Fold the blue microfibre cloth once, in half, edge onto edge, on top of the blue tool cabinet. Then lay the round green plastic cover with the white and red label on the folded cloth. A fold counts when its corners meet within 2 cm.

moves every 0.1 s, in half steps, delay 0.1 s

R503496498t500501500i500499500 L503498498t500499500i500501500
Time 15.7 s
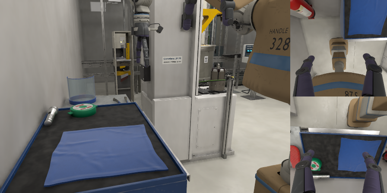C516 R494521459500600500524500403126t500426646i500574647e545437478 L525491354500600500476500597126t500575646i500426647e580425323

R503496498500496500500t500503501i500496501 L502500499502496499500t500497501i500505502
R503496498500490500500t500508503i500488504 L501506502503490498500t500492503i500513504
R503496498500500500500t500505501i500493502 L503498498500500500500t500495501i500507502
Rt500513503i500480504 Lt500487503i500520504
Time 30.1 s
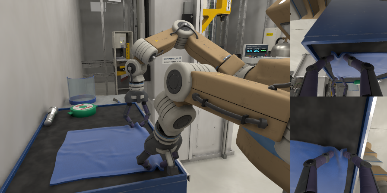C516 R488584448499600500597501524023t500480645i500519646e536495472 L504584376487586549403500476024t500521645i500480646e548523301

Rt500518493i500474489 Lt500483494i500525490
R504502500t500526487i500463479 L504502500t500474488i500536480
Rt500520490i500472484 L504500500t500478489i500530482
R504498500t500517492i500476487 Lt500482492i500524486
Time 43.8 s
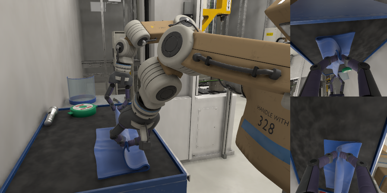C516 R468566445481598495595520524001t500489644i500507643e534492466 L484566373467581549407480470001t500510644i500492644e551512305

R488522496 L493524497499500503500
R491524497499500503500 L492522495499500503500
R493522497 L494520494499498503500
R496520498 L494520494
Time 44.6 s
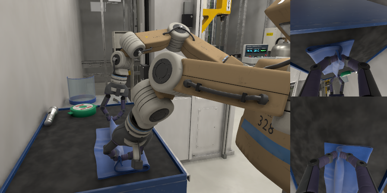C516 R463576444478597494595522524001t500489644i500507643e531497467 L480576372465580548407478470001t500510644i500492643e550517305

R498512497 L499514498501500502500
R498510497 L501512497
R500508496 L501508497
R501508497499500503500 L501506497
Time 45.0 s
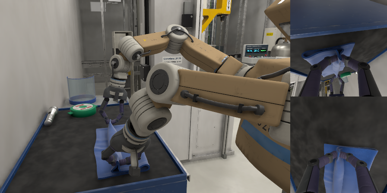C516 R462579443478597494595522524001t500489644i500507643e529499466 L478579372464580548407477470001t500510644i500492643e549520306

R502504499 L502504499
hold
hold
hold
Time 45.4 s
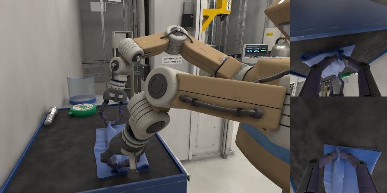C516 R461581443477597494594524524001t500489644i500507643e529500467 L478581372464580548407477470001t500510644i500492643e549521306

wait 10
R506492498501502497500 L506494498
R506488498 L509490499502502499500
R509484499502500499500 L512484500
R512480500502500499500 L514482500
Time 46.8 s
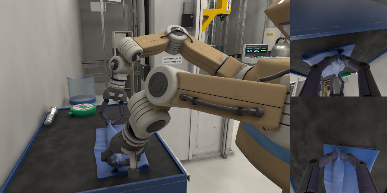C516 R462580443479598494595522523001t500489644i500507643e529499466 L478580372465580549407478470001t500510644i500492643e549520306

R516476502 L517478501501500497500
R516472502501500497500 L516474499
R518468502 L519468500501502497500
R520466501 L524468501501502497500
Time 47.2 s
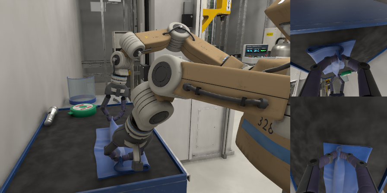C516 R464574444480598495595521523001t500489644i500507643e531496466 L481574373467580549407479470001t500510644i500492644e550517305

R524466504 L527466501501502494500
R525466505501500497500 L529466500
R528464506 L530464502501502494500
R528462506 L527464501
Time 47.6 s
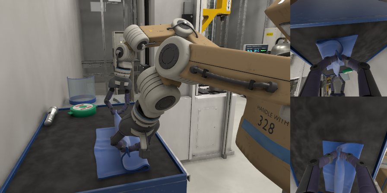C516 R468568445481598495595520523001t500489644i500507643e534493468 L486569374469581550406482471001t500510644i500492644e551514303

R529462508 L528464503501502494500
R529464508501500497500e510492505 L531466504501502494500
R529466505e509492503 L532468505
R530470502 L532468505500502496500
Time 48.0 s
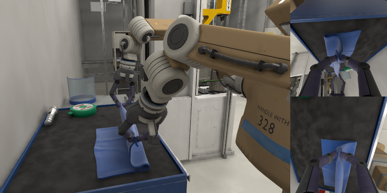C516 R474561447482598495595519523001t500489644i500507643e539489470 L492561375473581551405486472001t500510644i500492644e552509302

R533470503502500499500 L532472505500502496500
R533474503 L532474505501502494500
R530478502501500497500 L528478503
R524480501 L525480503
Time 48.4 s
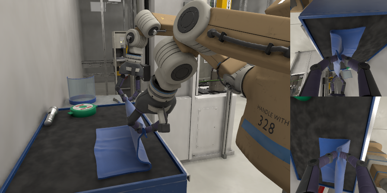C516 R480556448482598495595518523001t500489644i500507643e543487472 L497556376475582551404488473001t500510644i500492644e553506302

R523482502e513486494 L522482500501500497500
R520484501e515484493 L521484499
R517486501502500499500 L517488501499502498500
R512488500 L513492501
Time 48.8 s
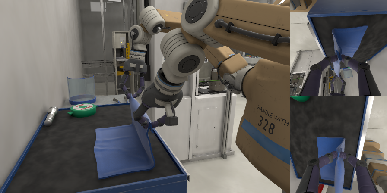C516 R484553448483598496596517523001t500489644i500507643e547484473 L501553377477582552404490473001t500510644i500492644e555504301

R508494497
R503500498 L504500500
R501504497 L503504498
R499506498 L501508497
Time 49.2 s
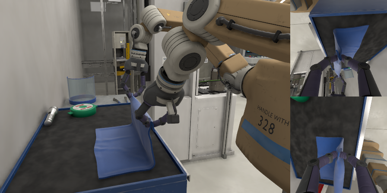C516 R484553448484599496596517523001t500489644i500507643e547484472 L501554377477583551404490474001t500510644i500492644e555504301

R498508497 L498510497501500502500
R498512497498500501500 L496512498
R498512497 L496512498501498502500
R496512498 L496512498501498502500
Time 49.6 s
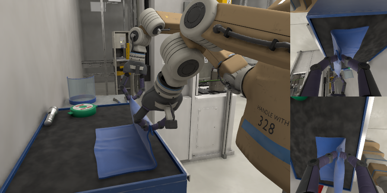C516 R483556448483599495596517523001t500489644i500507643e546485473 L500556377476582552404489473001t500510644i500492644e554506301

R493514497 L497514495
R492514495499500503500 L495516492500500504500
R491516497 L491518494
R491516497 L490518495
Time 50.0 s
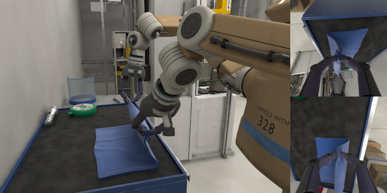C516 R481560447482598495595518524001t500489644i500507643e544487473 L498560376475582552405488473001t500510644i500492644e553508299

R489518498 L488518496499498503500
R488518496499500503500e478518500 L488518496500498504500
R485516495e477520498 L488518496500498504500
R485516495 L487518494500500504500
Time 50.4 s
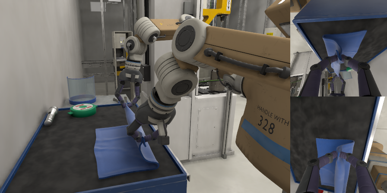C516 R477564447482598495595519523001t500489644i500507643e541490474 L495564376472581551405486472001t500510644i500492644e551511299

R485516495501500502500 L487518494500500504500
R487516494499500503500 L487516494499498503500
R484516494 L485518495499498503500
R485518495499500503500 L486518497499498506500
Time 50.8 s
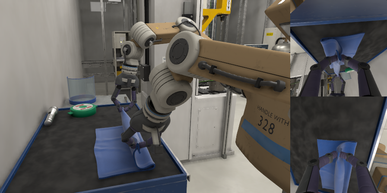C516 R474567446481598495595520523001t500489644i500507643e539491472 L491568375471581551406484471001t500510644i500492644e551513300

R484518494 L485516495
R487518494 L487514494
R486516493499500503500 L487516494499500503500
R486518493 L487516494500500504500
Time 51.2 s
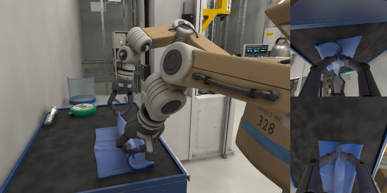C516 R470572445480598495595521523001t500489644i500507643e535494470 L487573374469580550406482471001t500510644i500492644e550516301

R486514493 L488516493500498504500
R490512495 L490514492499498503500
R490510495 L493514493499498503500
R491510497 L492510495499500503500
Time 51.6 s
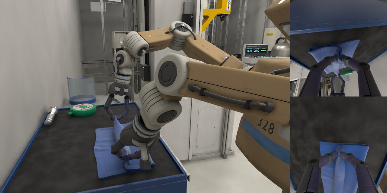C516 R467576444480598494595521523001t500489644i500507643e533496469 L484576373467580550407480470001t500510644i500492643e549518301

R491508497499500503500 L491508494499500503500
R492508498 L492508495499500503500
R493508497 L495506496
R495506496 L495504496499498503500
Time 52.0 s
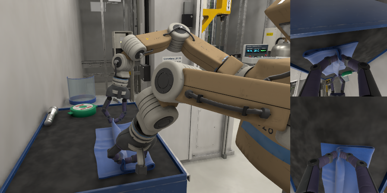C516 R464578444479598494595522523001t500489644i500507643e531498467 L482578373465580550407478470001t500510644i500492643e549520302

L498502497
R502498496 L501502497
R502498496
hold
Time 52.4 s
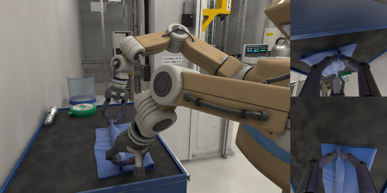C516 R463579444479598494595522523001t500489644i500507643e530498467 L481579373464579549408477470001t500510644i500492643e549521303

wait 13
R501496497501500502500 L503498498
R496498498
R494500499 L502500499t500477487i500532479
R494498499t500524487i500468480 L499500498i500532480
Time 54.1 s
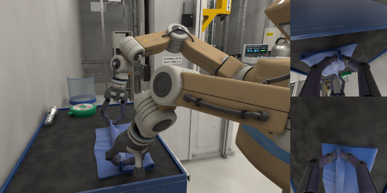C516 R462579443478597495595522523001t500489644i500507643e529498466 L481579373464579549408477470001t500510644i500492643e549521303

R491494497501500502500t500518491i500476487 L495496496t500483492i500524487
R486490497t500502498i500496498 L490492492t500498499i500504498
R485490495499500503500t500492502i500511503 L487492492t500509502i500489503
R487492494499500506500t500490502i500513503 L486494493499500503500t500510502i500488503
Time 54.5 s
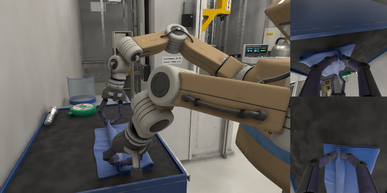C516 R459579443478597495594523524004t500488644i500508644e528499463 L478579372464579549407477470004t500512645i500491644e549521305

R487494494499500506500t500485502i500520503 L486494493t500516501i500481502
R487492494499500506500t500493500i500509501 L487494492500498504500t500507501i500491501
R487492494499500506500t500491500i500511500 L487494492500498504500t500509500i500489500
R488492493499500506500t500496500i500505500 L487494492t500505500i500494500
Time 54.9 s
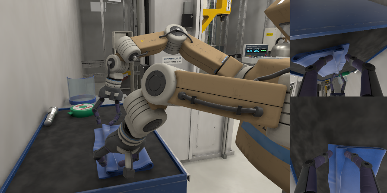C516 R456578442475597494594526523033t500475646i500524647e528499463 L475578371463579549408476470033t500526646i500476647e549521307

R488494493499500506500t500491500i500509500 L488492493499500503500t500509500i500491500
R488494493499500506500t500495500i500505500e488514493 L488492493500498504500t500504500i500495500
R488492493t500492500i500508500e487518492 L490494495t500507500i500492500
R491492497499500503500e487516492 L491496494499500503500
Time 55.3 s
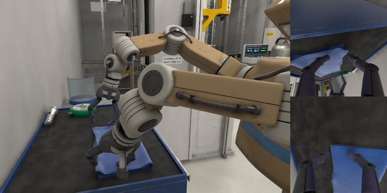C516 R453577441471596493593530523050t500466646i500533647e526501462 L471577370460578549409473469050t500534646i500467647e549521310

R495494496499500503500 L497496495499500503500
R499496498 L502496496
hold
hold
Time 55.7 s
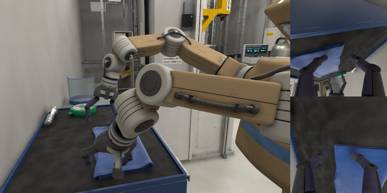C516 R451577441470595493592531523059t500462646i500537647e526502462 L469577369460578548409472469059t500538646i500462647e549521311

hold
hold
hold
L508498497
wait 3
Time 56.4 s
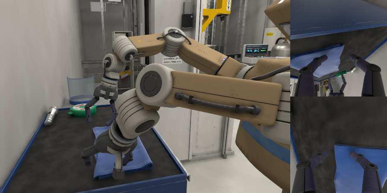C516 R451577441470595493592531523059t500462646i500537647e526502462 L469577369460578548409472469059t500538646i500462647e549521310

R504492500 L508494497
R506484501 L508488497
R507476503502496503500 L509482496
R508474505504490507500 L511480495
R507472507507484510500 L510478493
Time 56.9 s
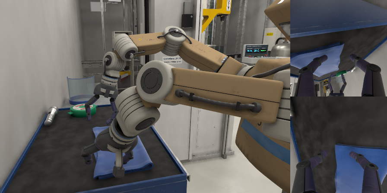C516 R451574441469595493591532525059t500462646i500537647e528499463 L470575369460578548409472469059t500538646i500462647e549519309

R505470511507482510500 L512476492
R502468518508480512500 L516472492
R500470522508480512500t500494500i500506500 L521472491t500506500i500494500
R497472525510478512500t500482500i500518500 L521472489t500518500i500482500
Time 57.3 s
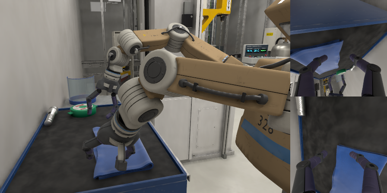C516 R451569444463593493585537537059t500462646i500537647e530497466 L471571368459577548409472469059t500538646i500462647e550517307

R493476530511478514500t500472500i500529500 L523472488t500528500i500472500
R491478534511478514500t500473500i500530499e509506521 L527472483t500527500i500473500
R489482538513478513500i500520499 L531472482t500516500i500480499
R487482542514476515500t500493500 L532474479t500507500
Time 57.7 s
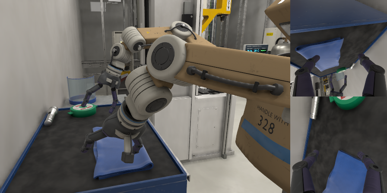C516 R449565450456590493575541552114t500434647i500565647e534496471 L475566366459577548409472468113t500566647i500436648e551513301

R486484545514476515500t500495499 L534476478t500505499
R485488550517478515500t500498499 L534476476t500503499
R482488552518478517500 L537478476
R480494551517478515500 L537480476e512484466
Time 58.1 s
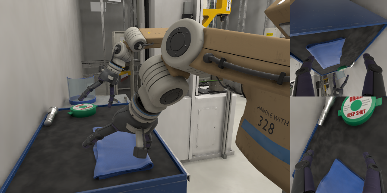C516 R445562461447585495559541570126t500425646i500574646e537497477 L482560361459577548409472468126t500575646i500426646e553510290

R480498551519478514500 L540482477
R481502548520478516500 L540482477
R483500544520480516500 L536482479t500499500
R487500542521480515500 L535482477
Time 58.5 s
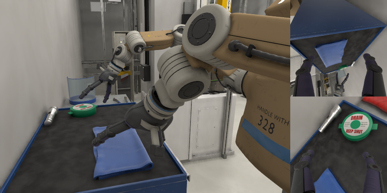C516 R440562471441581496544536582126t500425646i500574647e538498480 L488557357459577548409472468126t500575646i500426646e555508284

R486502540521482515500 L533484477
R486506540520482513500 L531484478
R486506538522482512500 L530484480
R488504534522484512500 L530484483
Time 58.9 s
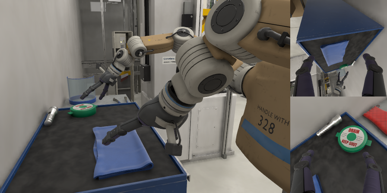C516 R436563481433574499527526593126t500425646i500574647e539501484 L495554352459577548409472468126t500574646i500426646e559506276

R489504531519486511500 L528486484
R490504528519486511500 L528488484
R490504528518488510500 L525490486
R494504523517490508500 L520490487
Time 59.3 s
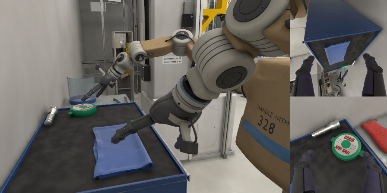C516 R433565487428570502517515597126t500425646i500574647e540503485 L500552350459577548409472468126t500574646i500426646e561505273

R494502520517490508500e495520508 L518492488
R495500515515490509500e497516507 L517494489
R498500511513492506500e497510502 L513496491
Re496504498
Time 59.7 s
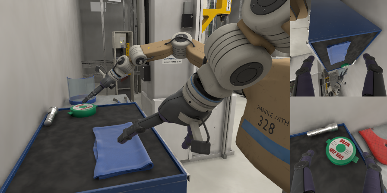C516 R431566491424565505509504600126t500425646i500574647e540506487 L503551348459577548409472468126t500574646i500426646e563505270

hold
R504498500501500502500
hold
hold
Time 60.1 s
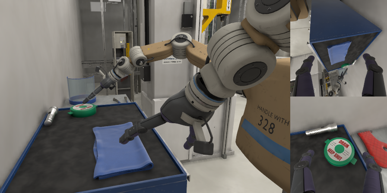C516 R431566492423564506507500600126t500425646i500574647e540506487 L504551347460578548409472469126t500574646i500426646e563505269

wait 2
L502496499
L501496497
hold
L502498499
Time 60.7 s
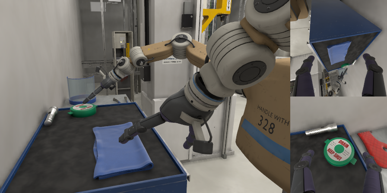C516 R431566492423564505507500600126t500425646i500574647e540506487 L504550347460578548409472469126t500574646i500426646e563505269

hold
R503494498
R502496499
R499500498
R497504499
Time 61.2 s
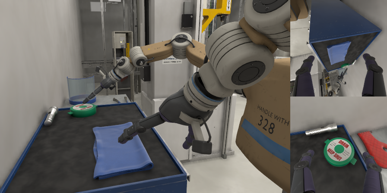C516 R430566492423564505507500600126t500425646i500574647e539506487 L503551347460578548409472469126t500574646i500426646e563505269

R496506500
R497504502
R498504501
R497504499500500500500
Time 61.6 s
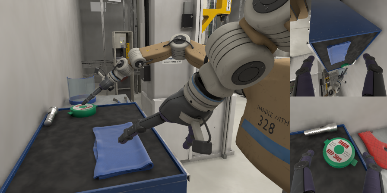C516 R429568493423564506507500600126t500425646i500574647e538508486 L503551347460578548409472469126t500574646i500426646e563505269

R494506499
R496506500
R497504499 L503498498
R499506498
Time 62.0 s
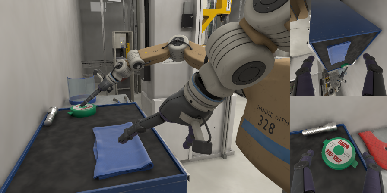C516 R427570493424564505507500600126t500425646i500574647e536509485 L503551347460578548409472469126t500574646i500426646e563505269

R497504499
R496504500
R496506500
R497506499
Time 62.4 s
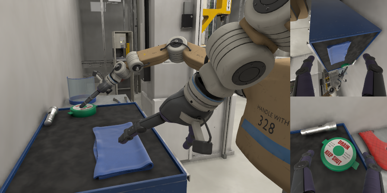C516 R426572493424564505507500600126t500425646i500574647e534511484 L503551347459578548409472469126t500574646i500426646e563505269

R499506498
R499506498
R498506501
R498506501
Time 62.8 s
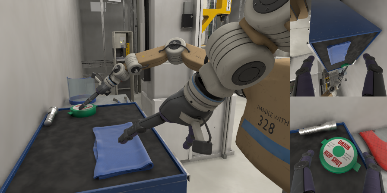C516 R425574493424564505507500600126t500425646i500574647e533512483 L503551347460578548409472469126t500574646i500426646e563505269

R499504498
R499506498
R499506498
R499506498
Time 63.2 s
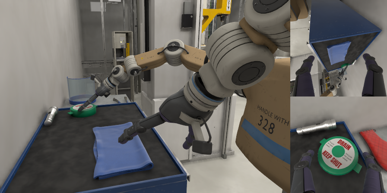C516 R423576494424564505507500600126t500425646i500574647e532514482 L503551347460578548409472469126t500574646i500426646e563505269

R499508498
R498506497
R498506497
R500506496
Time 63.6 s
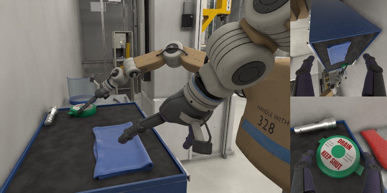C516 R422579494424564505507500600126t500425646i500574647e531515482 L503551347460578548409472469126t500574646i500426646e563505269

R501506497
hold
hold
hold
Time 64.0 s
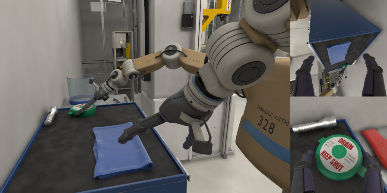C516 R422580493424564505507500600126t500425646i500574647e530517481 L503551347460578548409472469126t500574646i500426646e563505269

R503496498
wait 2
R504498500t500504500i500495500
R506498501t500506500
Rt500506500i500495500
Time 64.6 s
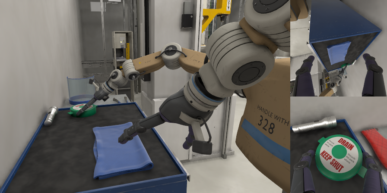C516 R422581494424564505507500600126t500428646i500571647e529517481 L503551347460578548409472469126t500574646i500426646e563505269

Rt500505500i500496500
Rt500501501i500495500
Rt500504502i500492502
Rt500511503i500481504
Rt500520504i500472504
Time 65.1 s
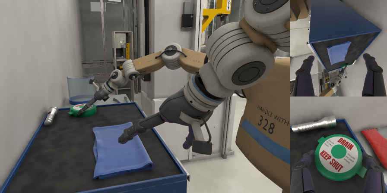C516 R422581494424564505507500600119t500431646i500567647e530517481 L503551347460578548409472469126t500574646i500426646e563505269

hold
Rt500520503i500472503
hold
Ri500471503
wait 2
R505490497
R506484498
R506476498
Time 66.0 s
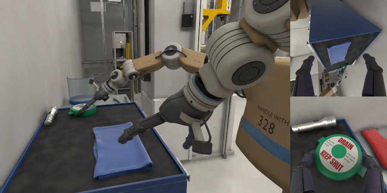C516 R422580494424564505507500600116t500433647i500566647e530516481 L503551347460578548409472469126t500574646i500426646e563505269

R508472497
R512468492500498500500
R516464487500496500500
R520464480500494500500
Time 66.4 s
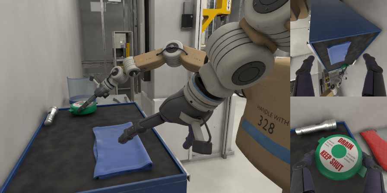C516 R423576493424564505507500600116t500433647i500566647e531514482 L503551347460578548409472469126t500574646i500426646e563505269

R525468472500494500500
R527470464500492500500
R531474456500490500500
R533478452500490500500
